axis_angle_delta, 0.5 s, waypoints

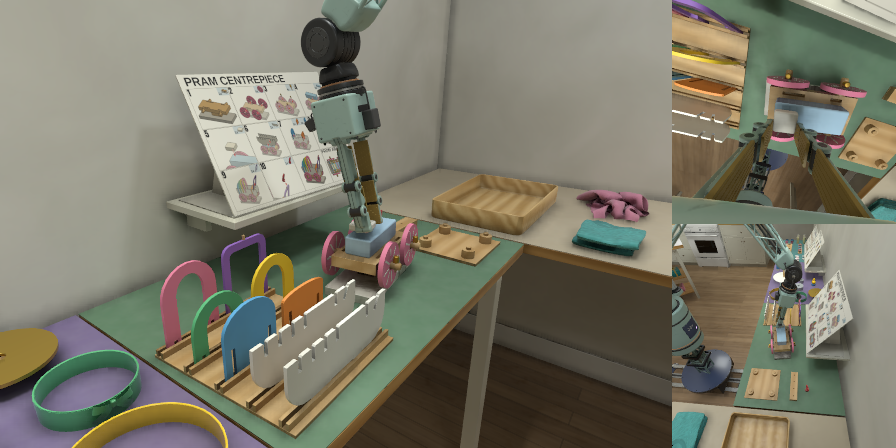R 774 2 166, -25 -4 -97, 17 -99 0, 43. Base. Camera 302 731 462, 57 -75 -34, -80 -61 0

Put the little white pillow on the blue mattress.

position: -0.1 0.0 -0.8; gripper: 3.4
